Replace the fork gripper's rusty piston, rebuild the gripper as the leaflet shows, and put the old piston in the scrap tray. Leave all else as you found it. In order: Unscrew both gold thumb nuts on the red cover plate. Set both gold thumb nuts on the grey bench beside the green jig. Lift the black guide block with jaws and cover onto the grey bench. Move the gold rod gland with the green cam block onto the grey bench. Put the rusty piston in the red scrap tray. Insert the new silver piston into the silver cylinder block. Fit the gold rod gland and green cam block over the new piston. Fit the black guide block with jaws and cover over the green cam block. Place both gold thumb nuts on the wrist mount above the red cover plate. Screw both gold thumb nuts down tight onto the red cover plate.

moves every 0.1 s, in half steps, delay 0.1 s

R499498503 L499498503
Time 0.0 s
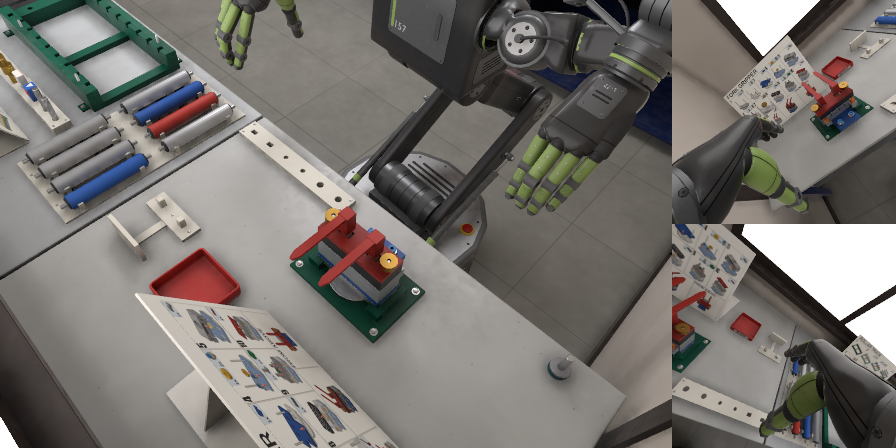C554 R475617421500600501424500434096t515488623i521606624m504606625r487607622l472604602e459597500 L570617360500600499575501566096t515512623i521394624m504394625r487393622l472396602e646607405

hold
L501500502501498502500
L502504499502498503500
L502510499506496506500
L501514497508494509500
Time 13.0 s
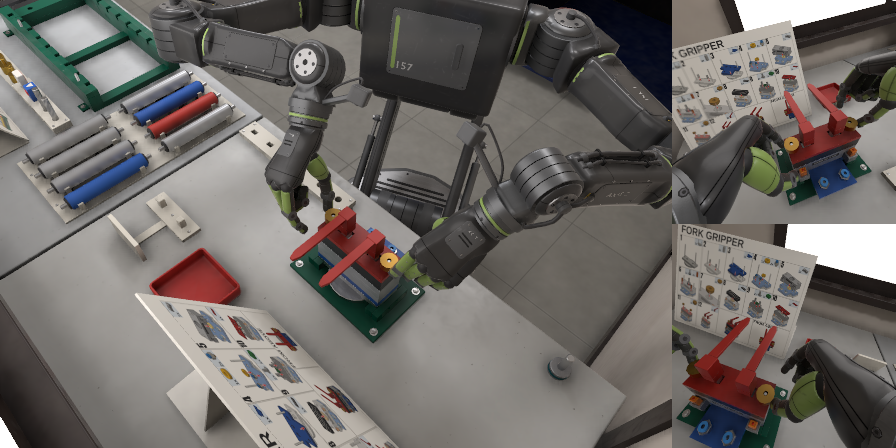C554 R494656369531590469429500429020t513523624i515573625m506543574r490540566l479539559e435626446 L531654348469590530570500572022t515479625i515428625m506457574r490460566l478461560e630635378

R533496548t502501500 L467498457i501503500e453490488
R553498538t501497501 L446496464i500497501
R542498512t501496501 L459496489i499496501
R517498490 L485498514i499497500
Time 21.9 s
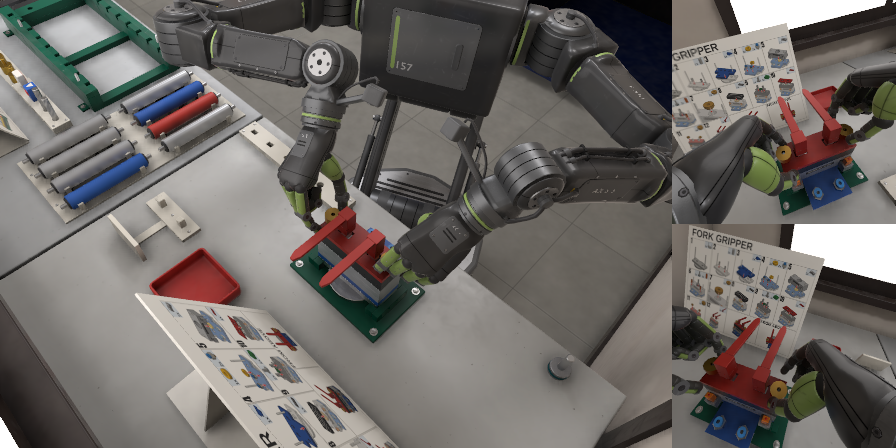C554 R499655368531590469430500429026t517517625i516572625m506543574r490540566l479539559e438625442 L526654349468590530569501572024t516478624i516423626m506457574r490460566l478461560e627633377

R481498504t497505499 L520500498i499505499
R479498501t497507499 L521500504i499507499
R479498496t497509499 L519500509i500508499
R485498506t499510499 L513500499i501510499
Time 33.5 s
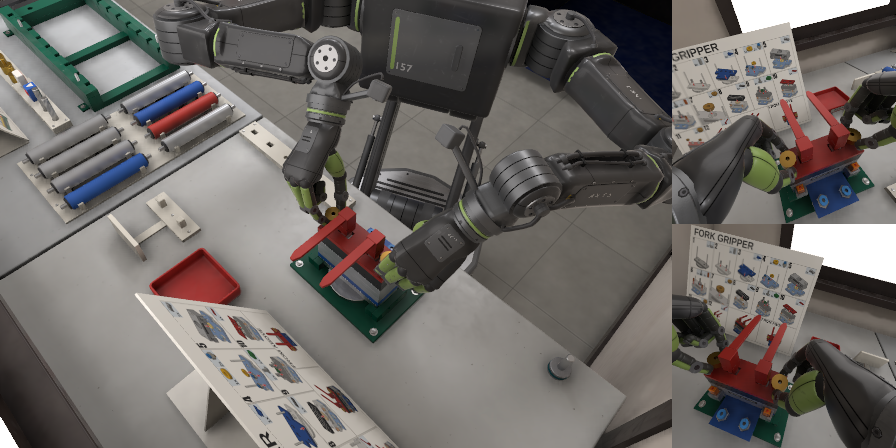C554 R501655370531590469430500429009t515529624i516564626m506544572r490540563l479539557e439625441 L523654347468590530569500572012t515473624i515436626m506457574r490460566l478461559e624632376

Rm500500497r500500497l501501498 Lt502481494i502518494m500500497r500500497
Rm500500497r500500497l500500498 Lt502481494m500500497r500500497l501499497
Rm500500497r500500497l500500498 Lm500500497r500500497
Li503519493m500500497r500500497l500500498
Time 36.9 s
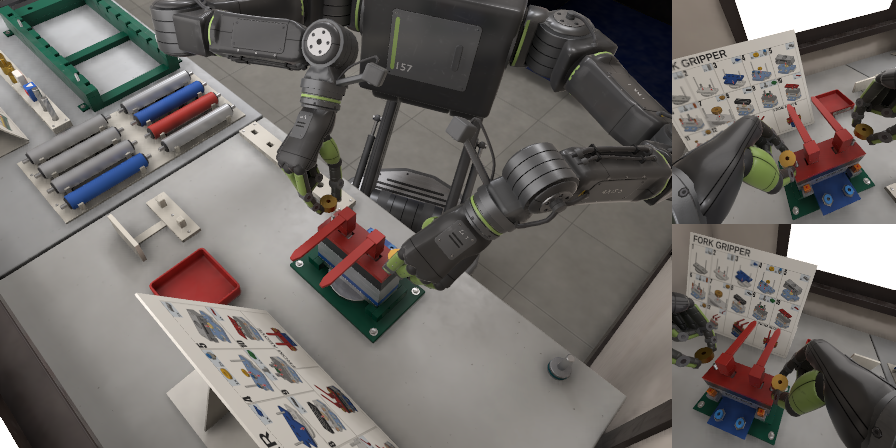C554 R497650373531590470430500429010t515529624i515563625m507545562r490543556l478542551e434623447 L528649343469590530569500572010t515471624i515437625m507455563r490457556l478458551e626631377

R456532540 L546532464e522516506
R465554528 L537554476e528522509
R477564516 L527564486
R483562507 L519564493
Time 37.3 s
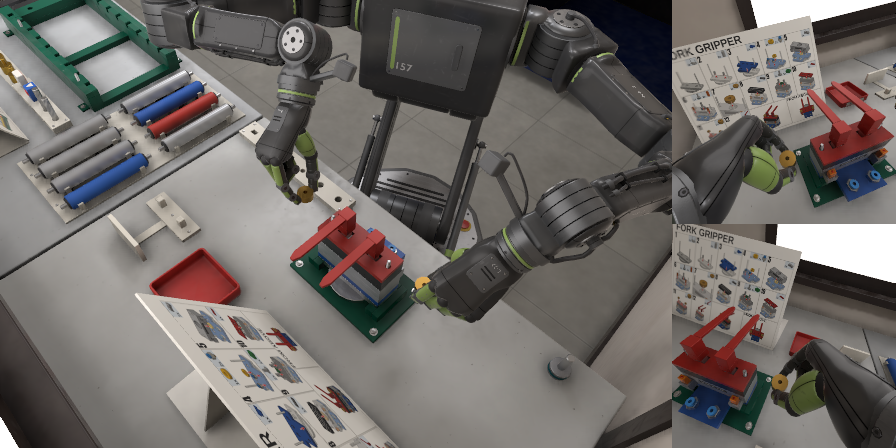C554 R488659381531590470430500429010t515529624i515563625m507545562r490543556l478542551e428629457 L537658336469590530569500572010t515471624i515437625m507455563r490457556l478458551e631636379

R489560504 L514560496
R491554505 L511552498
R493548504 L509548499
R495544503 L507542500
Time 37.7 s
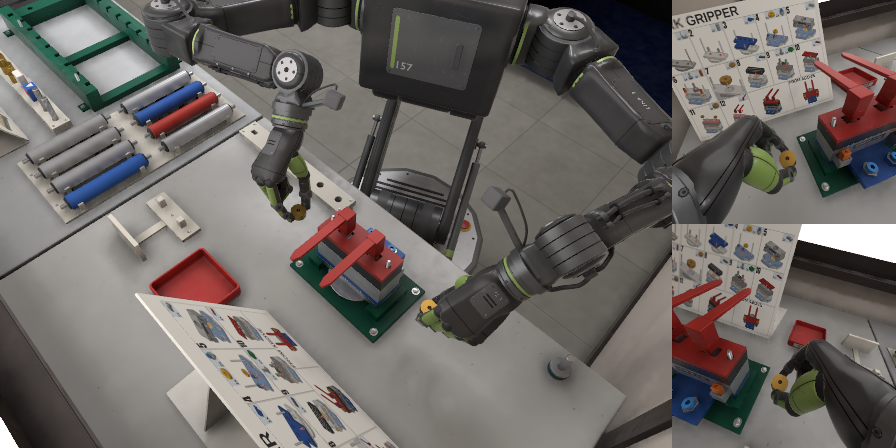C554 R486672382531590470430501429010t515529624i515563625m507545562r490543556l478542551e427636460 L540671335469590530569500572010t515471624i515437625m507455563r490457556l478458551e634642380

R497538502 L505538501498500501500
R499534503 L504534502
R499528503 L501528502
R501522502 L501522502
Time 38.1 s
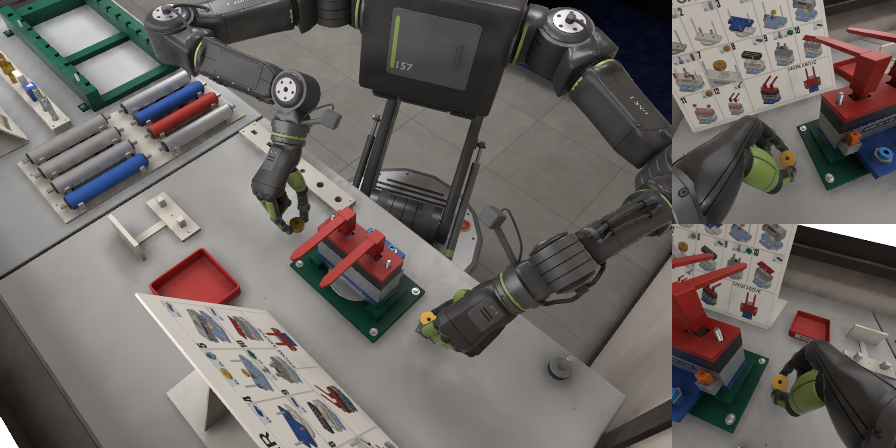C554 R485681382531590470430501429010t515529624i515563625m507545562r490543556l478542551e426640461 L541679335469590530569500572010t515471624i515437625m507455563r490457556l478458551e635646381

R498516501498500501500 L501516502
R501512502 L501510502
R501506502 L501504502
hold
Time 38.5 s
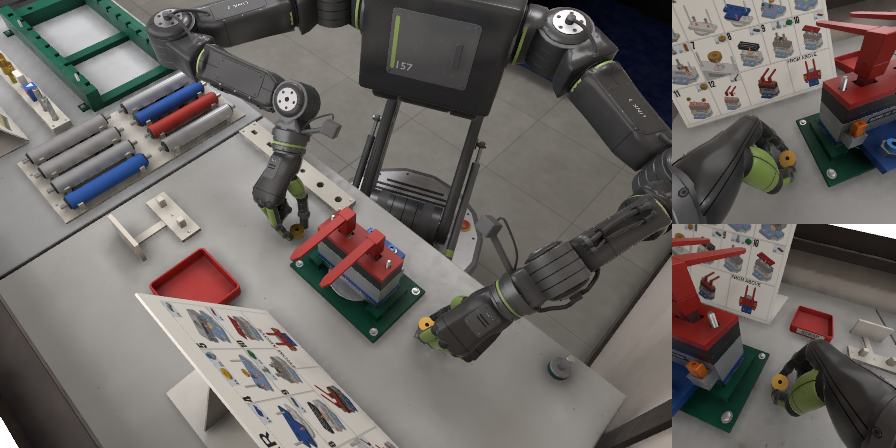C554 R485685382531590470430500429010t515529624i515563625m507545562r490543556l478542551e427642461 L541683335468590530569500572010t515471624i515437625m507455563r490457556l478458551e635647381

hold
hold
Rt501511497i502489497 Lt501491498i501510498
R499494503t501500500i500499500 Lt500499500i500501500
Rt500498500i500502500 L500494500t500502500i500498500
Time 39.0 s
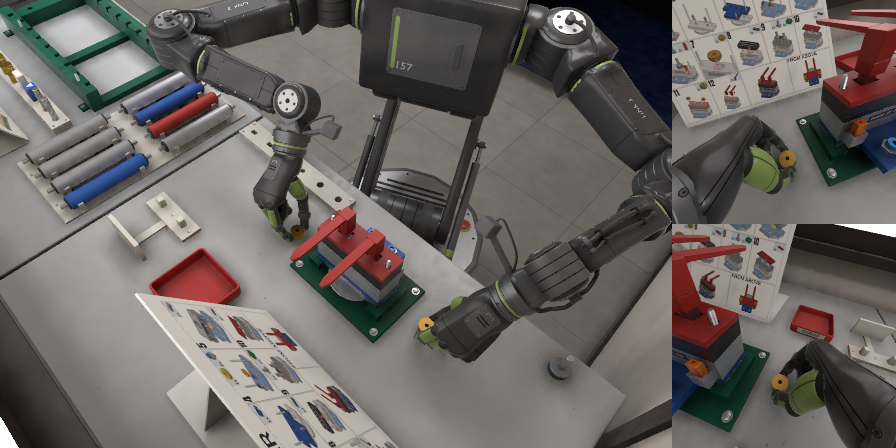C554 R485685382531590469430500429010t515529624i515564626m507545562r490543556l478542551e427642461 L541683335469590530569500572011t515472624i515436626m507455563r490457556l478458551e635647381

R501490502t500496500i500504500 L500490500t500504500i500496500
R501478502t500491500i500510500m500500502r500499502l500499501 L499476503t500510500i500489500m500500502r500501502l500501501
R501464502t500479500i500522500m500499507r500496504l501497503 L498462504t500521500i500479500m500503504r500502505l501502505e497476495
R505446501t500483500i500518500m500498508r500499505l500499504 L495444503t500517500m500502507r500501503l500501503
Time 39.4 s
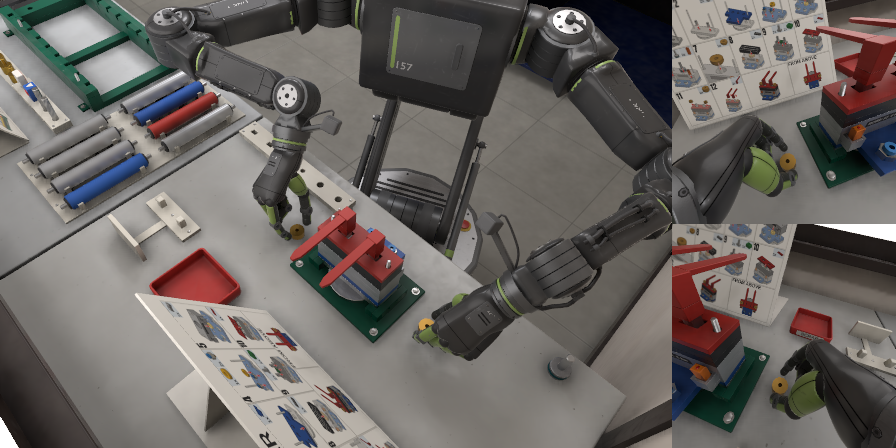C554 R485680382531590469430500429028t515517625i515576626m507544565r490542558l478540552e426639461 L540679335468590530569500572029t514483624i515423626m507456565r490458558l478459553e635644381

R511432498m500499507r500499503l500499503e503462485 L490432506t500510500m500501507r500502506l501501505
R520428495m500500505r499501504 L478428510m500499506l500501504
R528434488r499500504l500500503 L468434517r500501505
R539452475 L459452529m500499502r500500502l500500502
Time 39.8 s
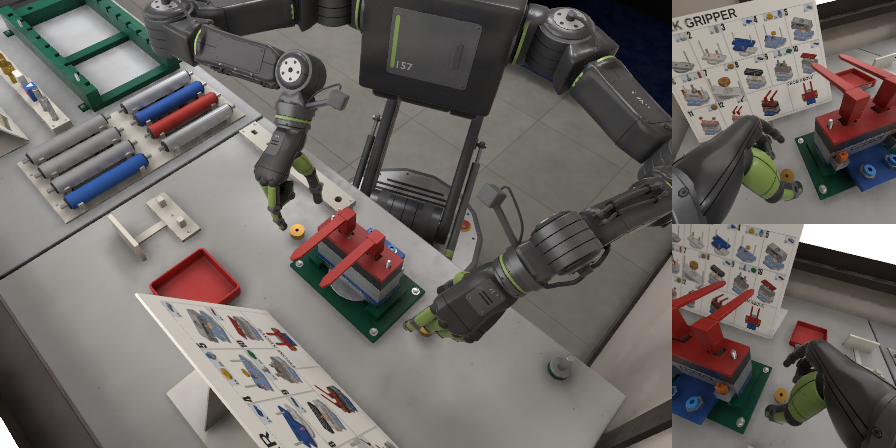C554 R488667381531590469430500429043t515507625i515587626m507543573r490541562l478539555e427633458 L537666336468590530569500572043t514493624i515413626m507457573r490460564l478461558e633639379

R547472465m500500501r500500502l500500503 L453472539r500500502l501500501
R548488463l501500502 L454488541
R540498465r500499501 L462498538
R529502474l501500501 L470502532
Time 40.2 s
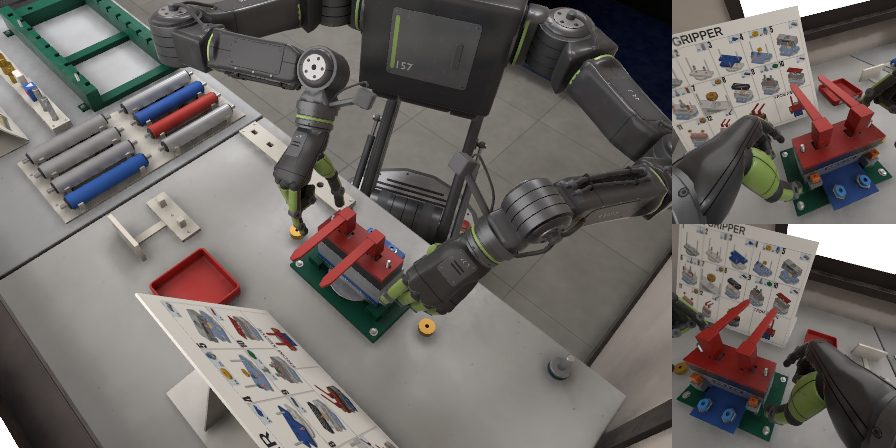C554 R498663372531590470430500429043t515507625i515587626m507543574r490541565l479540559e436629444 L526661345469590530569500572044t515493624i515413626m507456574r490460566l479461559e627636377

R522502482r500499501 L478500525
R511500491 L488500514
hold
hold
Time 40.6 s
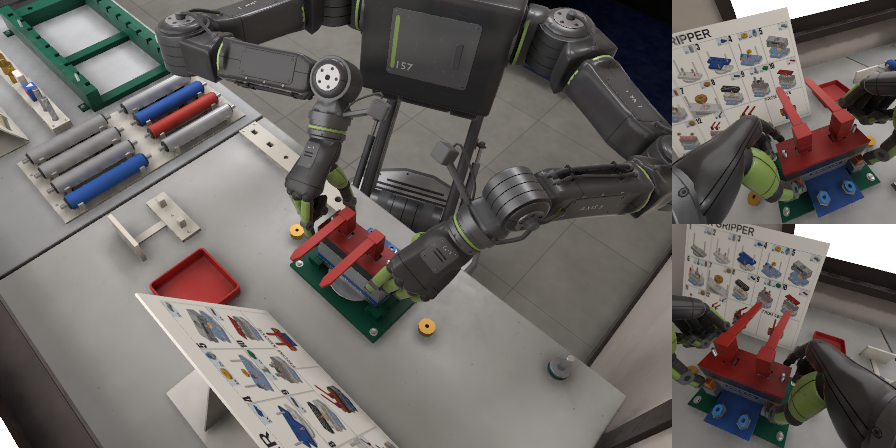C554 R501663369531590469430500429043t515507625i515587626m507543574r490540566l479539560e438630440 L523662348468590530569500572044t515493624i515413626m507456574r490460566l479461559e625636377

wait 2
Rt500504500i500497500 Lt500495500i500504500
hold
Ri500496500 Li500504500
Rt500503500i500496500 Lt500496500i500505500
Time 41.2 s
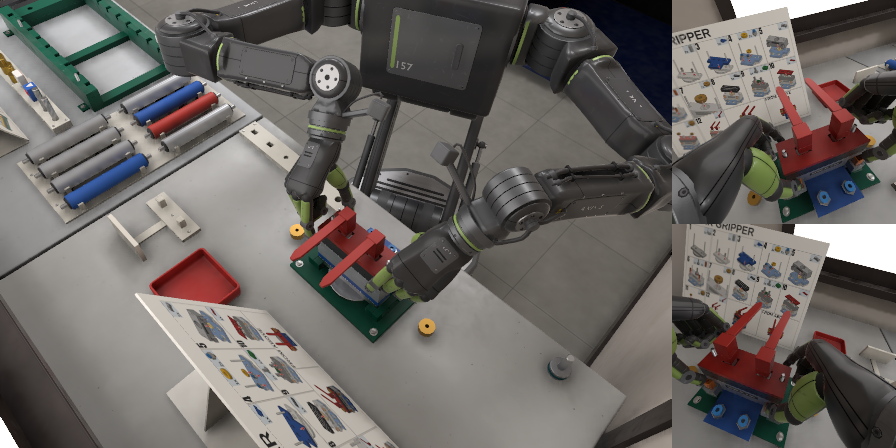C554 R501663369531590469430500429039t516510625i515584626m507543574r490540566l479539560e438630440 L523662348468590530569500572038t515489624i515417626m507456574r490460566l479461559e625636377

Rt500503500i500496500 Li500505500
Rt500503500i500496500 Lt501497500i500505500
Rt500503500i500495500 Lt501497500i500505500
Rt500504500i500495500 Lt500496500i500501500
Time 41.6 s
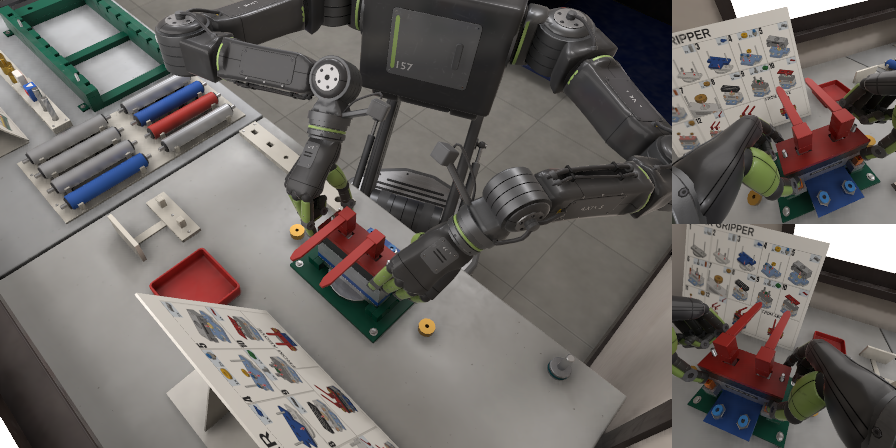C554 R501663369531590469430500429033t515513625i515579626m507543574r490540566l479539560e438630440 L523662348468590530569500572032t515486624i515422626m507456574r490460566l479461559e625636377

Rt500504500i500498500 Lt500496500
Rt500504500 Lt500496500i500506499
Rt500507499i501490498m500500499r500500499l500500499 Lt501487498i502516497m500500498r500500497l500500498
Rt501516497i502481496m500500497r500500497l500500497 Lt502478496i503525495m500500497
Rt502524495i503474494 Lt502477495i503525494m500500497r500500497l501500497
Rm500500497r500500497l501500497 Lt502475495i503526494m500500497r500500497
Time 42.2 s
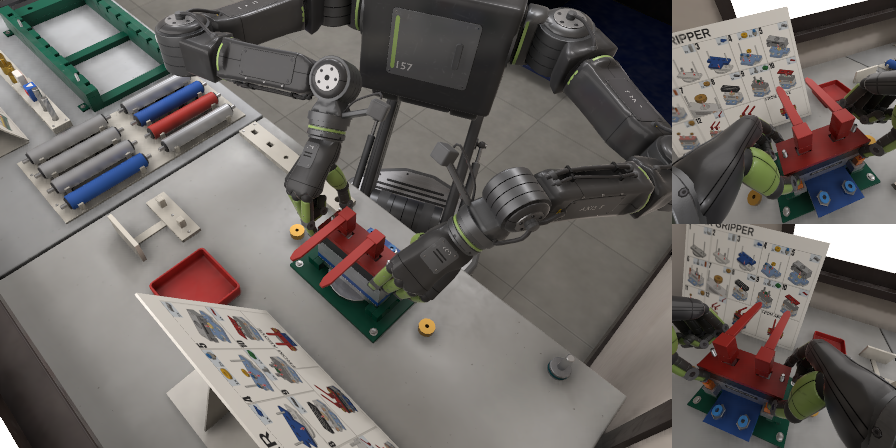C554 R501663369531590469430500429028t515516624i515576625m507543572r490540564l479540558e438630440 L523662348468590530569500572028t515483624i515424625m507456571r490460564l479461557e625636377

Rt502525495i503474494m500500497r500500497 Lm500500497r500500497l501500498
Rm500500497l501501498 Lm500500497r500500497l500500498
Rm500500497r500500497l500501498 Lt502475494m500500497r500500497l500500498
R501496502 L499496503
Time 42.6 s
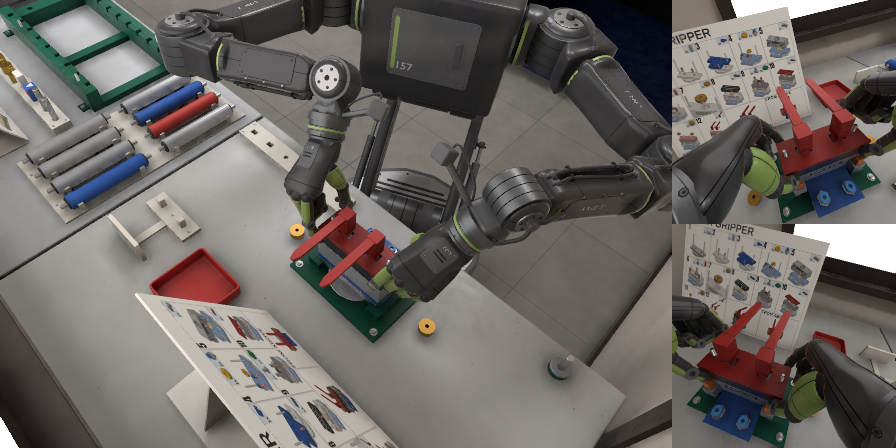C554 R501663369531590469430500429028t515517625i516576626m507543568r490540561l479540555e438630440 L523662348468590530569500572028t515483624i516424625m507456568r490460560l479460554e625636377

R501490502m500500497r500501497l500500498 L499490503m500500497r500499498l500499498
R501484502 L499484503
R501476502t502525494m500500497r500501498l500501498 L499474503
R501470502 L499468503m500499498r499499498l500499499
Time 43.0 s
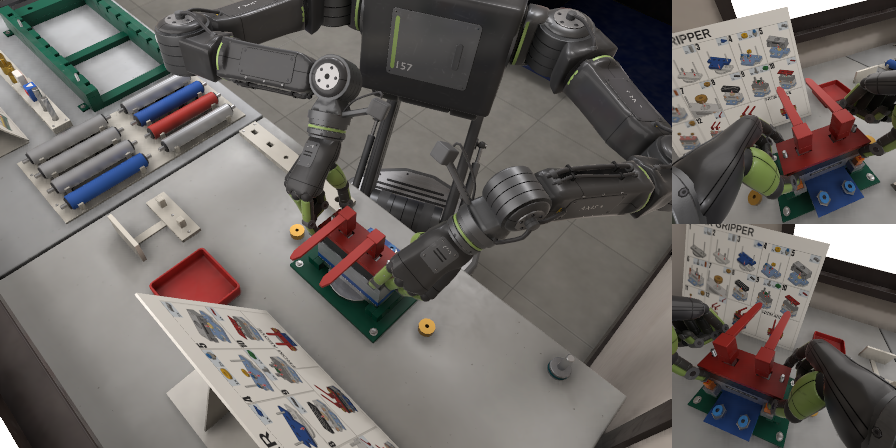C554 R501662369531590470430500429028t515517625i515575626m507543565r490541558l478540553e438628440 L523661348469590530569500572028t515483624i516424626m507456564r491459558l479460552e625635377

R501462502 L501462502
R500462504m500501499r500501499l500501499 L501462502e492478498
R499462503 L501462502r500498499l500499499e492478498
R499462503 L501464502e496482500
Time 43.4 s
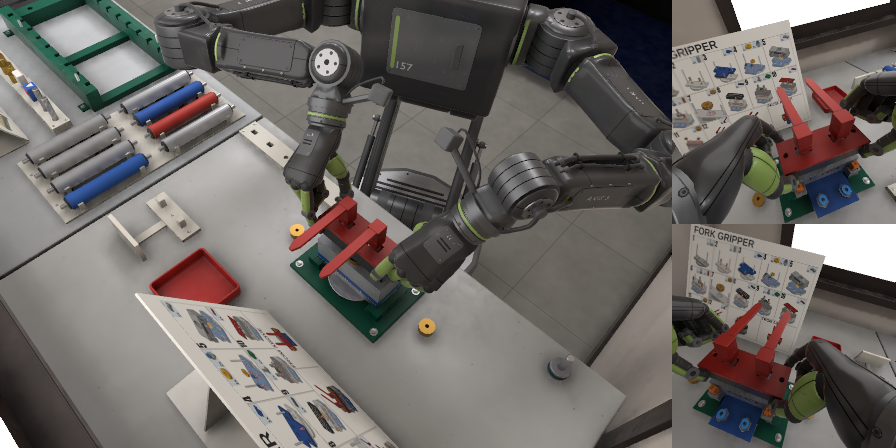C554 R501655369531590469430500429028t515517624i515576626m507544563r490541556l478542551e439624440 L523653348468590530569500572028t515483624i516424626m507455563r490459556l478459551e624631376

R501468502m500501500r500502499e503484501 L501468502
R502474503e501484502 L499472503
R501482502 L499480503
hold
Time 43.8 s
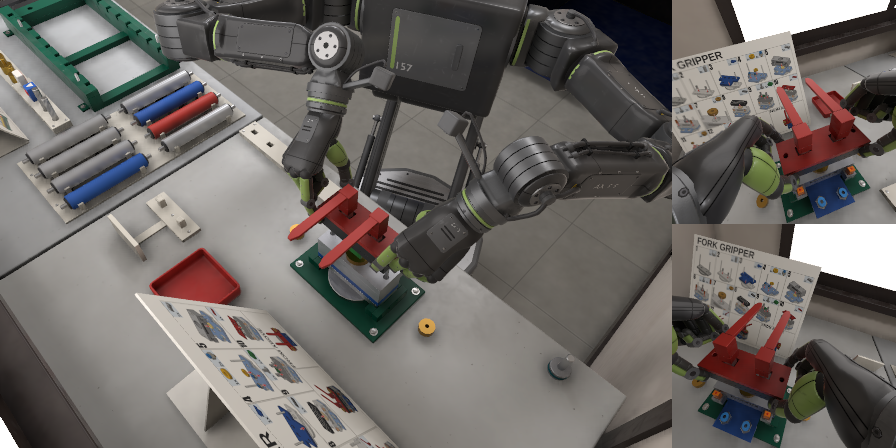C554 R501649369531590469430500429028t515517624i515576626m507545563r490543556l478542551e439622440 L523648348468590530569500573028t515483624i516424626m507455563r490457556l478458551e624629376

R501494502
hold
R501496502500498500500 L503494501
R506496490500494500500 L509494492500496500500
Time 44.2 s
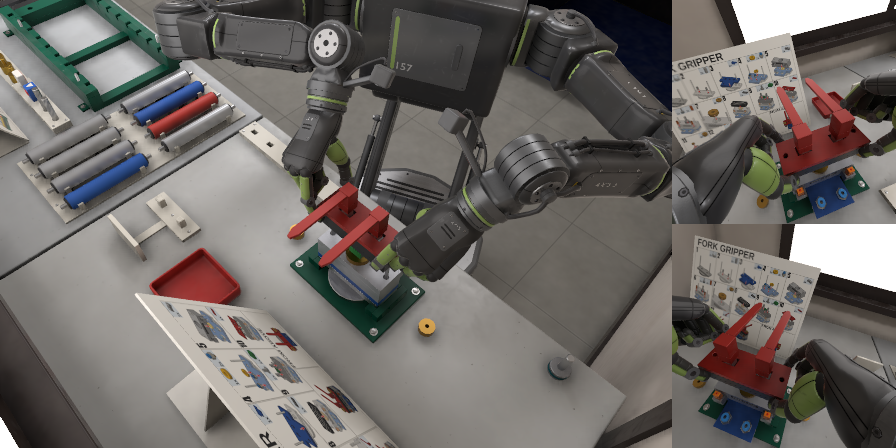C554 R501649369531590470430500429028t515517624i515576626m507545563r490543555l478542551e440622440 L523648348468590530569500572028t515483624i516424626m507455563r490457556l478458551e624629376

R510496473499490498500 L519496482500490500500
R517496458499484498500 L529496471500486500500
R522494447500480500500 L537496464500482500500
R528494437500478500500 L543496458500476500500
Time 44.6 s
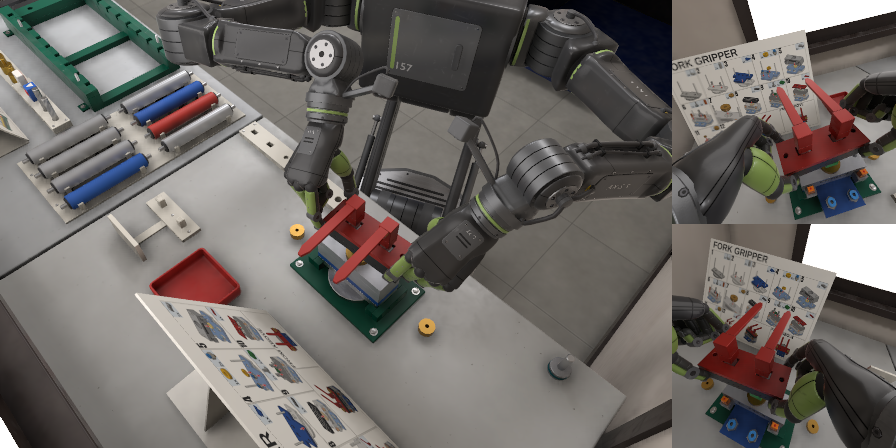C554 R505649360534590474438501421028t515517624i515576626m507545563r490543555l478542551e443623437 L529648341465590527561500579028t515483624i516424626m507455563r490457556l478458551e627629377

R530496429498474501500 L547496454500474500500
R531496426497474499500 L546496452500474500500t503476494
R531494426497474499500 L546496452499474498500
R531494426497474499500 L544494453497474499500
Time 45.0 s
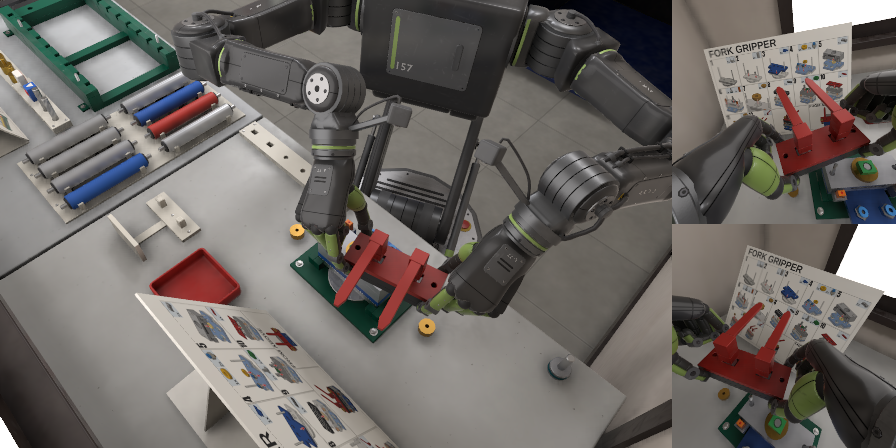C554 R512649344539590481455500411028t515517624i515576626m507545563r490543555l478542551e451624429 L539648330461590520544499590028t515483624i516424626m507455563r490457556l478458551e632629379

R532496428499474498500 L543494454498474501500
R534500427499474498500 L543498454500474500500
R534506427497474499500 L542506457499476498500e509498504
R530524436497478499500 L536524463499478498500e509502504
